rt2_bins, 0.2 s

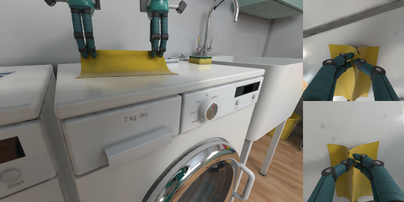R 535 -296 57, 0 0 -100, -95 31 0, 0, tips 0 -7 146, 12 5 147, -12 6 147. L 598 -118 57, 0 0 -100, 95 -32 0, 0, tips 0 7 146, 12 -6 147, -12 -6 147. Camera 170 -49 64, 79 -50 -35, -53 -85 0

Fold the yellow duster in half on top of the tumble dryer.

0 128 128 128 128 128 128 255 128 128 128 128 128 128 128 128 128 128 128 128 128 128 128 255 128 128 128 128 128 128 128 128 128
